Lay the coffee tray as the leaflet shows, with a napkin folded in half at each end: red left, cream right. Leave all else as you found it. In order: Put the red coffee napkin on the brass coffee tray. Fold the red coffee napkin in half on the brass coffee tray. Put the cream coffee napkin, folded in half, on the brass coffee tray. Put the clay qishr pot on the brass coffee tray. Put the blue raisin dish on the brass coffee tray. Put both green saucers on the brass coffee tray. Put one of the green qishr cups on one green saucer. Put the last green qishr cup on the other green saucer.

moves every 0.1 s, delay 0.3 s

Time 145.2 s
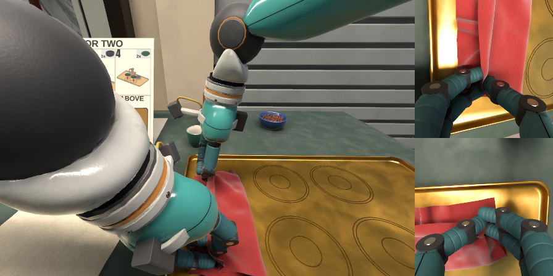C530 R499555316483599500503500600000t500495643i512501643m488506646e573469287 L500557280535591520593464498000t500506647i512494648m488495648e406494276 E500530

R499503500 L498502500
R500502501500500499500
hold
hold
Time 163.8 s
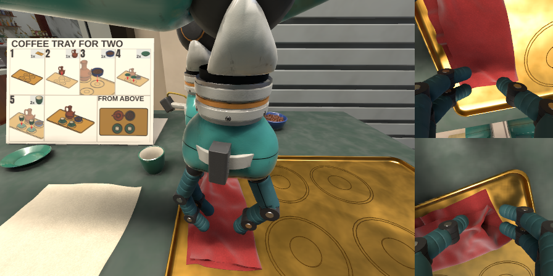C530 R499552320500600500531500595035t500473646i512526647m488526646e560466289 L504548285500600501595500470029t500524645i512478646m488478647e431479287 E500530

R506483498500489500500e508488499 L478489502500493500500m500499500
R507482498499489500500 L479488503500493500500t500502500i500498500m500498500
R507482497499489500500 L479488504499492500500
R505482496500489500500 L479488504499493500500i500498500
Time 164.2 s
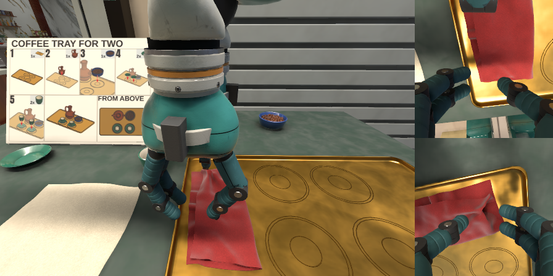C530 R501545319500600500515500599035t500473646i512526647m488526646e564461289 L495542287500600501598500480031t500525645i512477646m488476647e422475286 E500530

R505483496500490500500 L479489503500494500500i500499500
R505485496500490500500 L481490503500494500500
R504489498500493499500 L486493503499495500500
R503493499500496499500 L491496502499497501500
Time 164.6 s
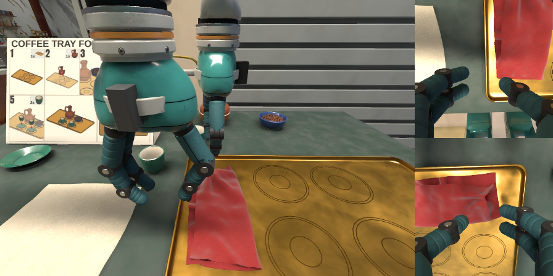C530 R503537317499600500498500600035t500473646i512526647m488526646e568456288 L485537288501600501600499491035t500526645i512475647m488475647e412471284 E500530

L496498501
R501499500
hold
hold
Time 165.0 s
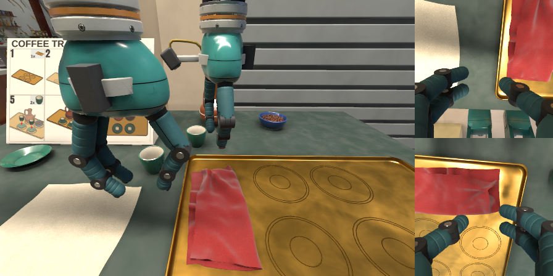C530 R505532316500600500489500599035t500473646i512526647m488526646e571453287 L480534289500600500600500497035t500526645i512474647m488475647e406469281 E500530

R501501500499500502500m500499500 L500501501500497499500
R503503500499501505500t500503500i500497500m500497500 L501501503500494499500
R506506500500502509500t500504499m500498500 L502501506500491499500
R508507501500503512500t500504500i500497500m500497500 L503502508499487498500m500501500
R509508501499504514500m500499500 L504502509499484498500t500497499i500503499m500504499
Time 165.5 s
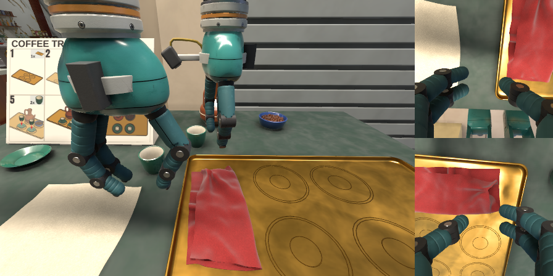C530 R505532316499600500489500599035t500473646i512526647m488526646e572453287 L480534289501600500600499499035t500526645i512474647m488475647e406468281 E500530

R509508501499504514500t500505499i500496499m500496499e530511491 L504502510499483498500t500499500i500502500m500501500
R509508501499504514500t500504500i500495500m500496500e529511490 L504502510499483498500t500497500i500502500m500503500
R508508501499503515500t500505500m500496500 L503502510500483497500t500499501m500500501
R508509501499503515500i500496501m500497501 L503503511500483497500t500498500i500502500m500503500
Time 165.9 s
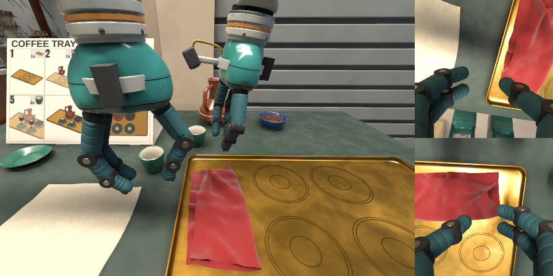C530 R508535317482598500493499600029t500477645i512523647m488523646e583458285 L481535292503600499598497518034t500526645i512475646m488475647e406470281 E500530

R508509502500504514500t500504500i500496500m500496500 L504502512499483498500t500501500i500500501m500501499
R507510502500503513500i500496500m500496500 L507502512499483499500t500500501i500501500m500500499
R505511501499502512500t500503500i500495500m500495500 L509503514499483499500t500499500
R503511502499501510500t500501500i500499500m500498500 L510505518499483499500t500499500m500499500
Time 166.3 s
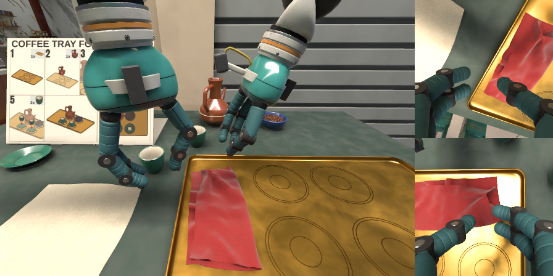C530 R511539317461592500499500600020t500482645i512518647m488519646e595464280 L483536297507600500590494543030t500524645i512477646m488477647e406472281 E500530

R501512502500501508500t500503499i500497499m500498499 L511507521499483499500
R500513502500500507500t500503500i500497500m500497500 L512507522499484500500i500501500m500501500
R500512502500500507500t500502499i500498499m500498499 L512506522499484500500i500499500m500499500
R500512501500500507500t500504499i500496499m500497499 L512507521499484500500t500496499i500502500m500502500
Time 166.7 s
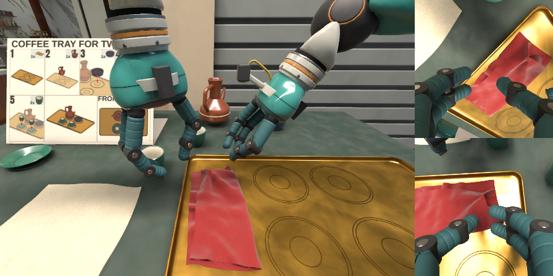C530 R513543318445584501502500600012t500485645i512514647m488515647e603473275 L486537304509600500576494565029t500523646i512477646m488478646e410474283 E500530

R500512502501500506500t500500501i500501500m500499500 L511508520499485500500t500499500i500501500m500501500
R500513501501500505500t500502500i500498500m500499500 L510509518499488500500t500497500i500502500m500502500
R500512501t500500501i500499501m500499501 L509511516500492500500t500501500i500501500m500500501
R501511500500500502500i500499500m500501500 L507512512t500501500
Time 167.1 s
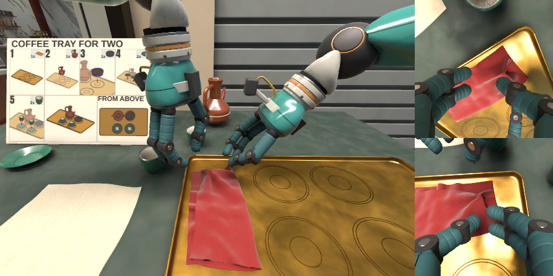C530 R513548319437577501502501600007t500488644i512511646m488512646e605480273 L492541313509600500557495582028t500523645i512478646m488478646e418476285 E500530

R501510500t500504498i500497499m500498499e499504500 L506512508500499500500
R500509500t500501500i500499500m500501500e498502501 L504509505
R499507500t500503499i500498500m500498500 L502505502i500499500
R499505500t500505498i500496499m500496499
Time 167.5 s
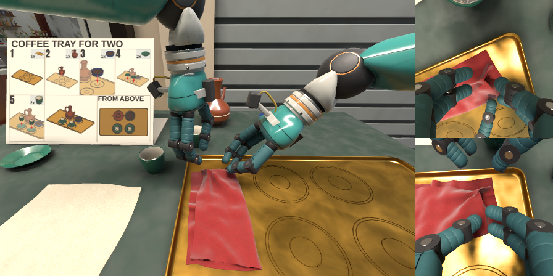C530 R513553319433574502502500600005t500489645i512510646m488512646e605486271 L496545320509600500546496589026t500522645i512479646m488479647e425479286 E500530

Rt500506497i500495498m500494498 L500501500
R500502500t500504498m500496499
Rt500499501i500500501m500500501
Ri500501501
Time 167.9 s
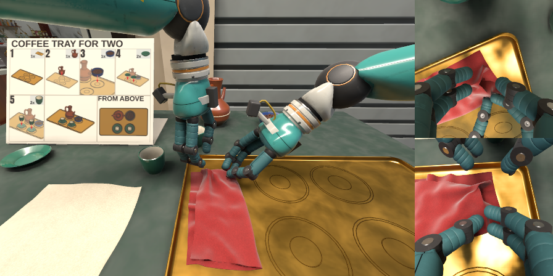C530 R513557319432574502502500600000t500492644i512508646m488510646e604487271 L497548322509600499546496589027t500522645i512479646m488478647e427480286 E500530

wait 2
L500502500500501501500
L501504500500503502500
R500502500t500499501 L501508500501507503500
Ri500501500m500502501 L500512499501509505500
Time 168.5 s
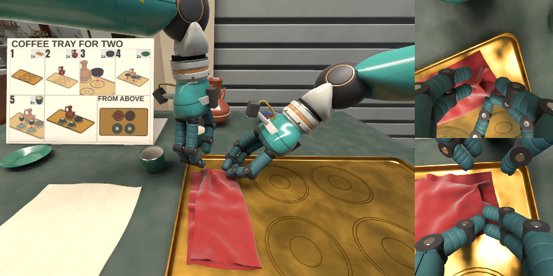C530 R513557319432574502502500600000t500494644i512506646m488507645e604487271 L497548322509600500546496589027t500522645i512478646m488478647e427480286 E500530

R500503499t500499501 L500513499501508505500
L501512500501507504500
R500504499t500499500m500503502 L501510500500504502500
L501509500
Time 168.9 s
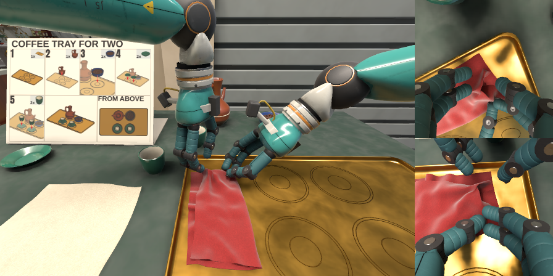C530 R513557319432574502502500600000t500493645i512506646m488506645e604487271 L497552321504600500554498584027t500522645i512478646m488478647e430481287 E500530

L500506500
L499504500
hold
hold
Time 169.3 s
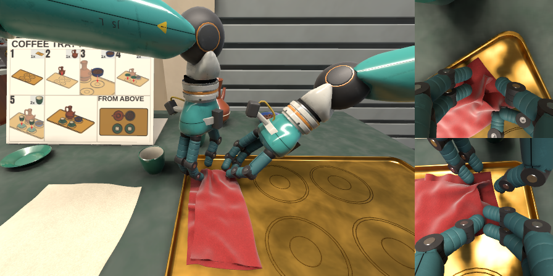C530 R513557320432574502502499600000t500492645i512507646m488506644e604487271 L497556321500600500559500581027t500522645i512478646m488478647e433483287 E500530

hold
Lm500502499
Lt500496499i500503499m500505498
Lt500500501i500501500m500502499
Lt500497499i500503499m500503499
Lt500500501i500500501m500500501
Lt500498499i500501500
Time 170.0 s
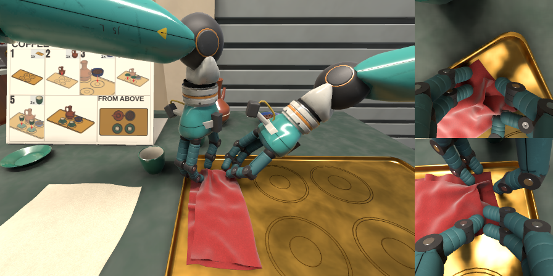C530 R513557320432574502502499600000t500492645i512507646m488506644e604487271 L497557321500600500559500581024t500521645i512479646m488481646e433484287 E500530

Lt500500501i500500501
Lt500499500i500501500m500501500
Lt500496499i500503499m500504499
Lt500499500i500501500m500501500
Lt500496499i500503499m500503499
Lt500501500i500499500m500499500
Lt500497499i500502499m500502499
Lt500499501i500503501m500502501
Lt500498500i500501500m500501500
Lt500495498i500503499m500504499
Lt500501500i500499500m500501500
Lt500498500i500502500m500502500
Lt500500502i500502501m500501501
Li500503501
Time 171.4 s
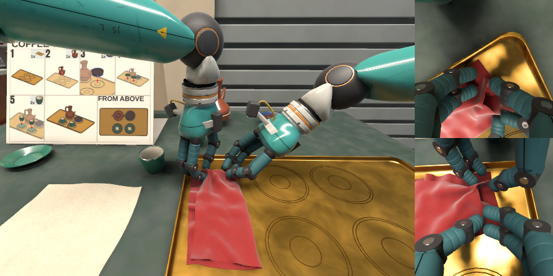C530 R513557320432574502502499600000t500492645i512507646m488506644e604487271 L497557321500600500559500581011t500514644i512485645m488486646e433484287 E500530

Lt500498500i500501500m500502500
Lt500493497i500505498m500506498
Lt500490496i500507497m500509497
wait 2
Li500503500
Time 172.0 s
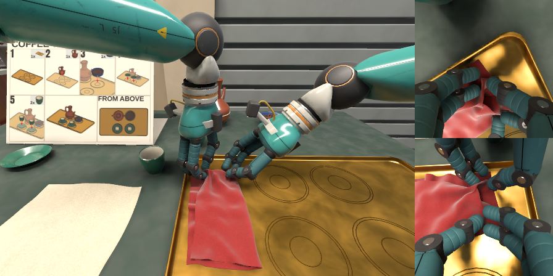C530 R513557320432574502502499600000t500492645i512507646m488506644e604487271 L497557321500600500559500581004t500510644i512488645m488490646e433484287 E500530

Lt500497499m500504499
hold
Lm500505499
Lt500496499i500501500
hold
Li500502499m500505498
Lt500495498m500506498
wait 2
Li500502500
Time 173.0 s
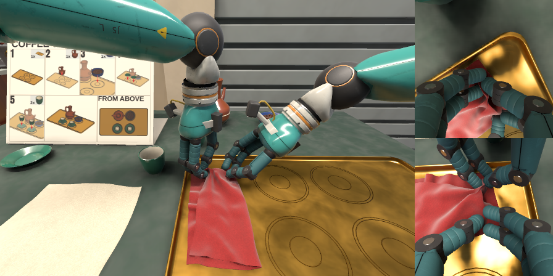C530 R513557320432574502502499600000t500492645i512507646m488506644e604487271 L497557321500600500559500581000t500505643i512495644m488493646e433484287 E500530

hold
L500499500500498500500
L499497501500495500500t500495498
L498495502500491500500i500502499
L497494502500488500500m500507498
L497495502500487500500
L497497502500486500500
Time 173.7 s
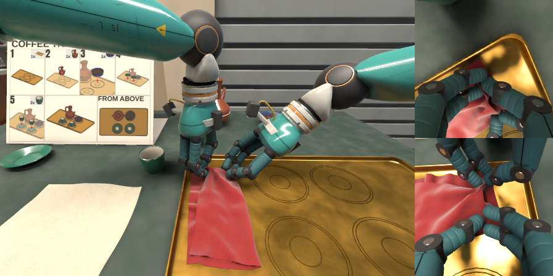C530 R513557320432574502502499600000t500492645i512507646m488506644e604487271 L497556321500600500555500584000t500505643i512495645m488493646e432483287 E500530

L496498501500485500500t500494497i500502499m500507497
L495500501500485500500
L496501501500485500500
L496501501500484500500
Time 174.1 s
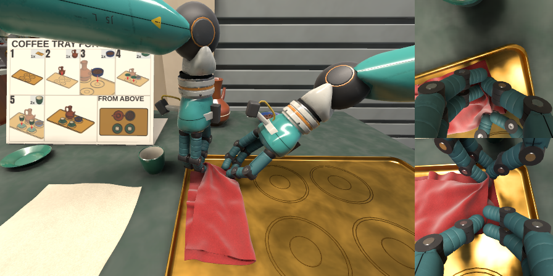C530 R513557320432574502502499600000t500492645i512507646m488506644e604487271 L495554322500600500536500593000t500506644i512496644m488494646e431482287 E500530

L496500501500484500500
L496500501499485500500
L496500501499485500500
L496500501500485500500
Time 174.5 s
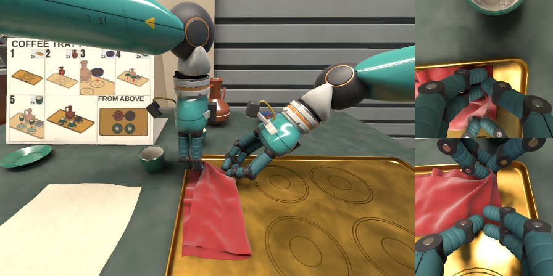C530 R513557320432574502502499600000t500492645i512507646m488506644e604487271 L493554322500600500513500599000t500505644i512496644m488494646e429483286 E500530

L496500501500486500500
L496501501500487500500
Rt500498501i500502501 L497501501500490500500
Rm500504503 L498500501500494500500
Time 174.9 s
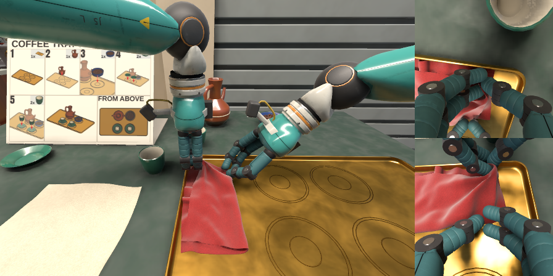C530 R513557320432574502502499600000t500492645i512507646m488506644e604487271 L492554323500600500490500599000t500505644i512496644m488494646e428483286 E500530

Rm500505503 L499500501
Rt500499500m500506504
hold
Rm500507504
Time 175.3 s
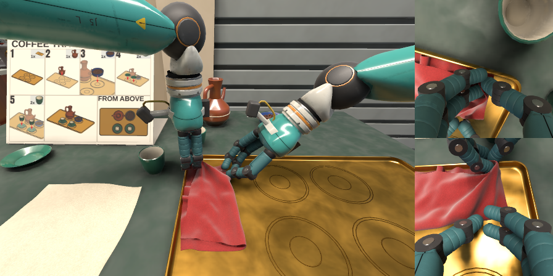C530 R513557320432574502502499600000t500490646i512508647m488506645e604487271 L491554323500600500477500597000t500505644i512496644m488494646e427484286 E500530

Rm500508504
hold
R499503499m500509504 Lt500494498
R499501499m500510504 Lt500498499i500500501m500504498
R499500499m500510504 Lt500505501i500494502m500497500
R500498500m500509504 Lt500509502i500491502m500493500
R500497500t500499500i500501500m500508503 Li500493501
R500495501 Lt500508501i500493500m500492500
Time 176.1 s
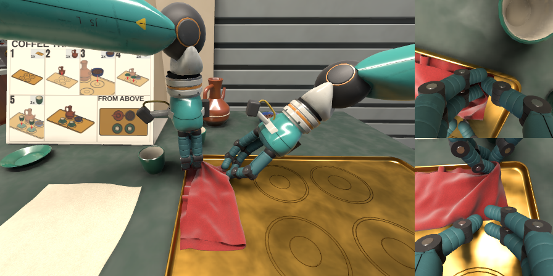C530 R513556319432574502502500600002t500490645i512509647m488509647e604487271 L491554323500600500477500597000t500506644i512495645m488493646e427484286 E500530

R500494501t500498500i500503500m500499498 Li500495500
R501493500t500498500m500496497 Lt500505500i500494500m500495500
R502492499t500497500i500504500m500497497 Lt500505500i500495500m500495500
R502492500t500497500 Lt500505500i500495500m500495500
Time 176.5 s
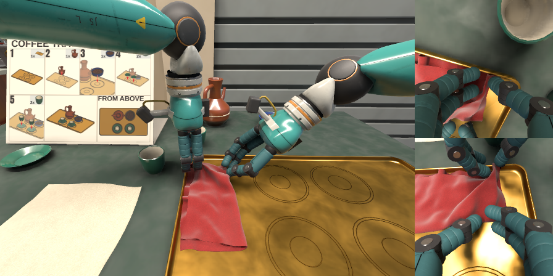C530 R513554319432574502502500600007t500489645i512509647m488517650e605486271 L491554323500600500477500597011t500515646i512487646m488486646e427484286 E500530

R502492500t500495500i500505500m500503500 Lt500505500i500495500m500495500
R501491499499500498500 L500500500
R501490499500500497500t500496500i500504500m500504500 L501498500
R500490500500500495500t500495500i500505500m500506500 L500496500
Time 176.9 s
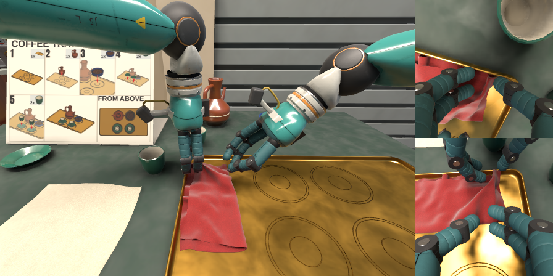C530 R514551319432574502502500600010t500486645i512513647m488513647e606484271 L491554323500600500477500597023t500521645i512481646m488481646e427483286 E500530

R500490501499500494500 L500495499t500501500i500499500m500499500
R500489500500500494500t500493500i500507500m500507500 L500495500
R500491500500500494500t500496500i500504500m500504500 L501496500
R500494500500500495500t500495500i500506500m500505500 L501496500
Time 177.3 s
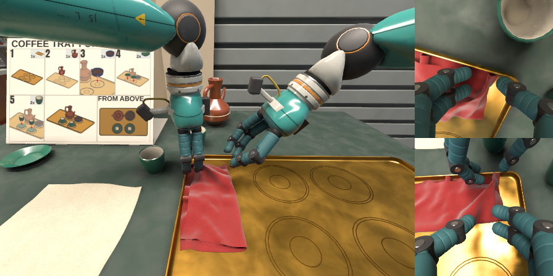C530 R514546319437578501502500600021t500480646i512518647m488518647e606480272 L491553323500600500477500597028t500523646i512478646m488478646e427483286 E500530

R500496500500500497500
hold
L500500500
hold
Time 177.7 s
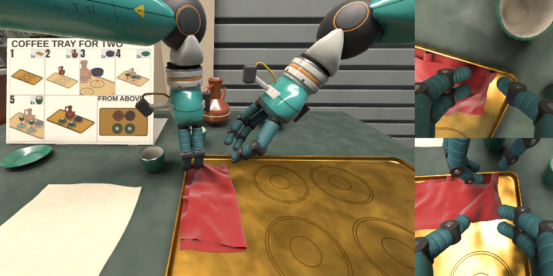C530 R514543319443582502503500600032t500475646i512524647m488524647e604474274 L491551323500600500477500597029t500524646i512477646m488477646e427482286 E500530

hold
R499500500500500498500t500501500i500499500m500498500 L499495499500502500500
R497500500500500496500t500504500i500495500m500495500 L498489499500506500500t500499500
R494500500500500494500t500505500 L496480499500511500500
R492502500499500492500t500503499i500497499m500497499e483488511 L494474498500515500500
R490502500500500490500t500503500i500497500m500496500 L492474497500517500500t500496499i500502500m500503500
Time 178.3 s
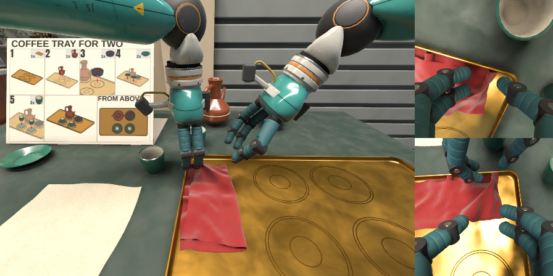C530 R514543319444583502503500600035t500473646i512526647m488525647e604473275 L491550323500600500478500598030t500524646i512477646m488477646e426481286 E500530

R490503500500501489500m500498500 L488479496500518501500t500499500i500499500m500499500
R491504500499501489500t500505499i500496499m500496499 L485487494500518501500t500497499i500502500m500502500
R490504500499501490500t500505500i500495500m500495500 L482493493500518500500t500501500i500499500m500499500
R489505499500501490500i500495500m500495500 L480496492499519500500i500501500m500501500
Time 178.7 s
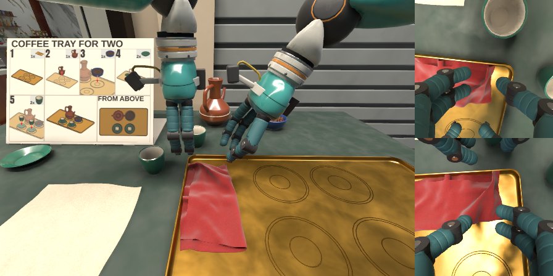C530 R511543319455589501503500600026t500478645i512522646m488521646e597468279 L488540322500600500499500600028t500523645i512478646m488478646e423475286 E500530

R489505500500501489500t500503501 L479496491499519500500i500499500m500499500
R490505500500501489500t500504500i500495500m500496500 L479496491500518500500t500497500i500502500m500502500
R491505500500501490500t500502499i500498499m500498499 L479497491500518500500t500499500
R492506499500501491500t500505498i500496499m500495499 L481497491499518500500t500498500
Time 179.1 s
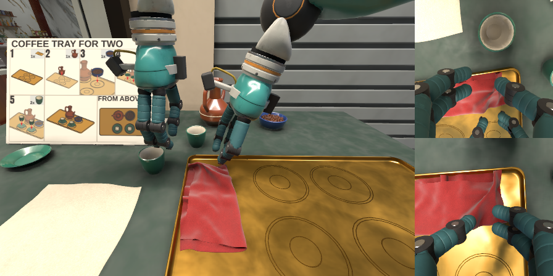C530 R507545319469595501504500600017t500483645i512517646m488516647e587465284 L481536319500600500528500596026t500521645i512478646m488478646e414472284 E500530

R493507499500501492500t500501500i500499500m500499500 L483497492499518500500t500501500
R495508500500500495500t500503500i500498500m500498500 L484498493500518500500e485493493
R497509499500500497500t500505499i500496499m500497499 L486500492500518500500
R499510499t500499500i500500501m500500501 L488500492500518501500
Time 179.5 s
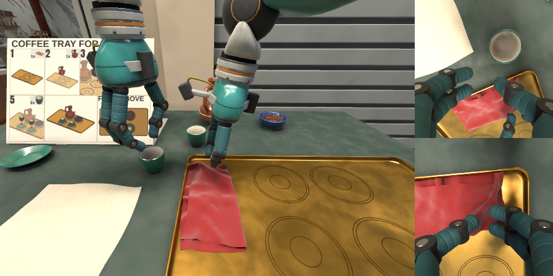C530 R503548319484599501506500600009t500486645i512513646m488512646e575464287 L472534315500600500553500585023t500520645i512480646m488480646e405471281 E500530

R499510499t500502499i500498499m500497499 L490500494500517500500
R499510499t500499501i500501501m500501501 L492501496500512500500
R499509499t500503499i500498499m500498499 L495501497500508500500
R499507499t500505498i500496498m500496498
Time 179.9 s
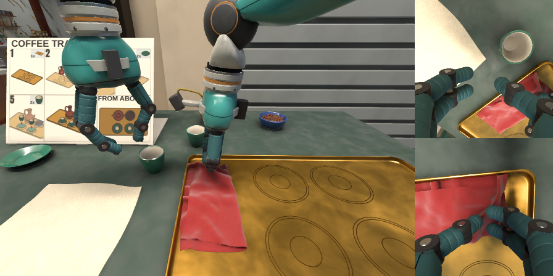C530 R502552319490600501506500600003t500490644i512510646m488510646e570466288 L465533312500600500575500566024t500521645i512480646m488480646e399468278 E500530

R500506499t500506498i500495498m500495498
R500505500m500497499
R499503500
Rt500500501i500500501
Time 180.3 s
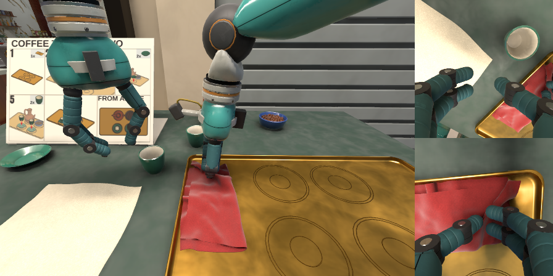C530 R501556318490599501506500600001t500491644i512510645m488509645e569468288 L463534310500600501583500555024t500521645i512480646m488480646e396468276 E500530

Rt500498501i500501501m500500501
Ri500502501m500501501
Rt500498501
Rt500498501i500502501m500501501
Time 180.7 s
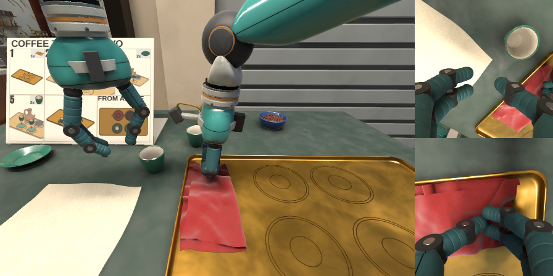C530 R501557318490599501506500600000t500494643i512507645m488506645e569469288 L463534310500600500583500556024t500521645i512480646m488480646e397468276 E500530

R500499500t500498501m500502501
R500496500t500498501
R500491500t500498501i500501501e501492500
R500487500t500497501i500502501m500503500e501489500
R501485500500498500500t500495501i500504501m500505501e502489500
R501484498500496499500t500496500i500502500m500503500
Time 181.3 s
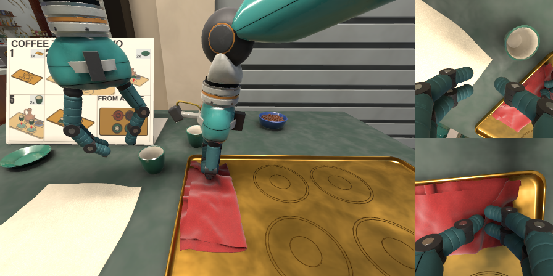C530 R501556318490599501506500600000t500491645i512509646m488508646e569469288 L463534310500600500583500556024t500521645i512480646m488480646e397468276 E500530

R502483494500492498500t500495500i500505500m500505500
R504482492500489497500t500498500i500502500m500502500
R505483491500487496500t500495500i500505500m500505500
R506483490500486496500t500497500i500503500m500503500
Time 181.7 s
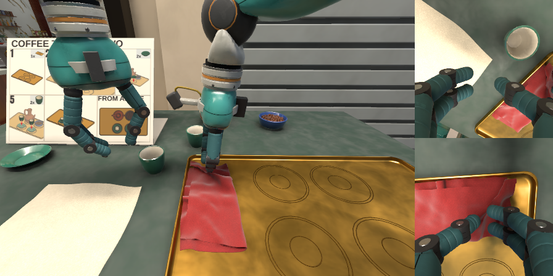C530 R501549317491600501502500600008t500487645i512512647m488512647e570464288 L463534310500600500583500556024t500521645i512480646m488480646e397468276 E500530

R505484489500486496500t500495500i500505500m500505500
R504485490500487497500t500498500i500503500m500503500
R503488493500491497500t500497500i500504500m500503500
R501493495500494498500i500502500m500502500
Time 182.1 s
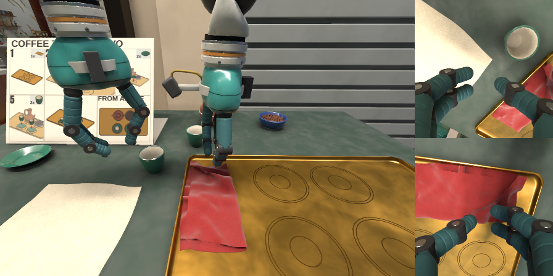C530 R504541313496600500481500598016t500483645i512516647m488516646e572458287 L463534310500600500583500556024t500521645i512480646m488480646e397468276 E500530

R500497497500496499500
hold
hold
hold
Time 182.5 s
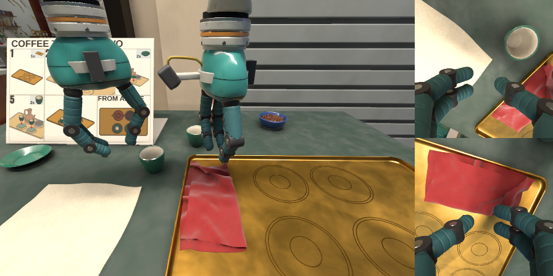C530 R505537310500600500469500595023t500479645i512520647m488519647e572454287 L463534310500600500583500556024t500521645i512480646m488480646e397468276 E500530

L500500501 B499500500
R500500500 L500500503 B497500500
L501500505 B494501500
L502499507 B492502500
L502499509 B490502500
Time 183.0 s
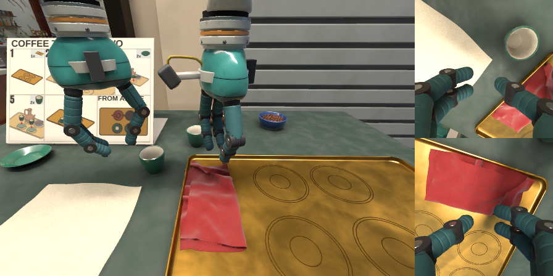C530 R505537310500600500468500595023t500479645i512520647m488520647e572454287 L463534311500600500583500556024t500521645i512480646m488480646e397468276 E500530

L502500511 B489502500
L503500512 B488502500
L503500514 B486502500
L503500515 B485503500
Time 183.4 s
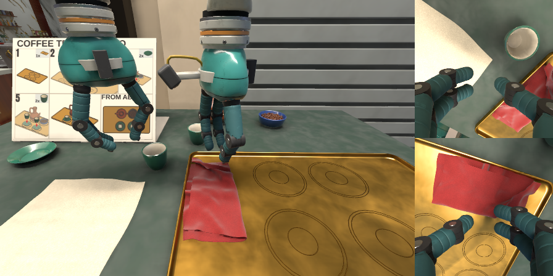C530 R505537310500600500468500595023t500479645i512520647m488520647e572454288 L464534314500600500583500556024t500521645i512480646m488480646e399468278 E500530

L502500514 B485503500
L502500514500500500500 B486503500
L503500514 B486503500
L503500513 B487502500
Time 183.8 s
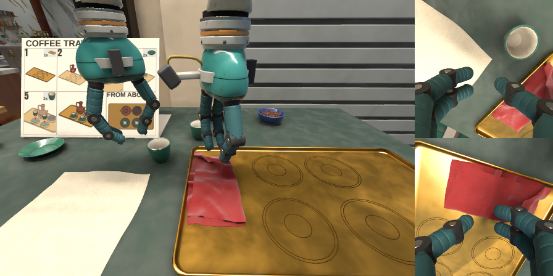C530 R505537310500600500468500595023t500479645i512520647m488520647e572454288 L465534321500600500583500556024t500521645i512480646m488480646e402469280 E500530

L502500511 B489502500
L501500510 B490502500
L501500508 B492501500
L501500505 B494501500
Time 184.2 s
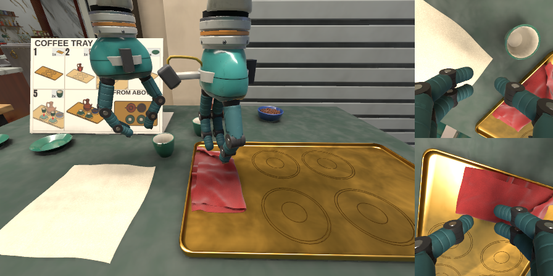C530 R505537310500600500468500595023t500479645i512520647m488520647e572454288 L466534326500600500583500556024t500521645i512480646m488480646e406469282 E500530

L501500504
hold
hold
hold
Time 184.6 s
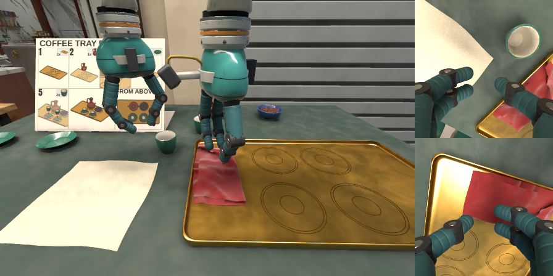C530 R505537310500600500468500595023t500479645i512520647m488520647e572454287 L466534329500600500583500556024t500521645i512480646m488480646e408470283 E500530

hold
R495500496500498500500 L500501499
R489501491500496500500 L500503500
R481502483500494500500 L499505499
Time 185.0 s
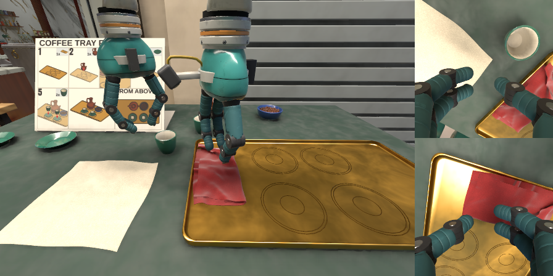C530 R505537310500600500468500595023t500479645i512520647m488520647e572454287 L466534330500600500583500556024t500521645i512480646m488480646e409470282 E500530

R474503476500491500500 L499506498
R469503472500489500500 L499507498
R467503472500489500500 L499508498
R468504475500489500500 L500508498
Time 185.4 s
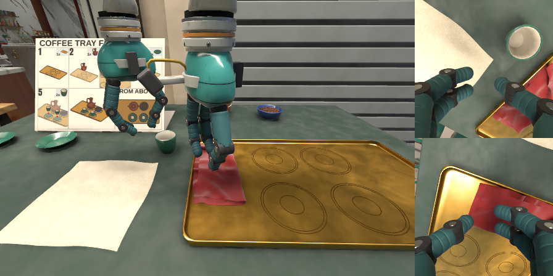C530 R499537304500600500461500592023t500479645i512520647m488520647e569455288 L466535329500600500583500556024t500521645i512480646m488480646e408470282 E500530

R468505479500489500500e470502499 L500509498
R467507484500490500500e467504498 L499509498500501500500
R465509489500491500500e466509497 L499509499
R465510491500492501500e467511495 L499510499
